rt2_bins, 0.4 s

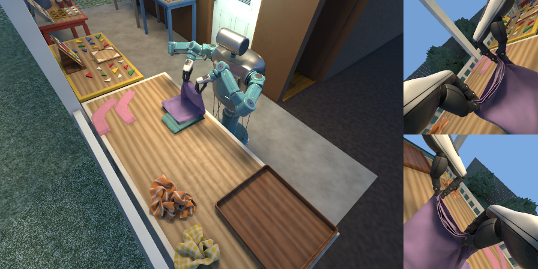R 450 -82 1078, 16 8 -98, 89 42 18, 0, tips 15 37 126, 21 52 126, 5 51 127. L 449 60 1076, 16 -8 -98, -88 44 -18, 0, tips 16 -37 125, 22 -50 126, 5 -48 126. Base. Camera 1139 936 1970, -41 -49 -77, -79 61 4

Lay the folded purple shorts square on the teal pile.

0 160 129 109 121 140 128 255 128 128 128 128 128 128 128 128 128 160 129 109 133 140 130 255 128 128 128 128 128 128 128 128 128 128 128 128
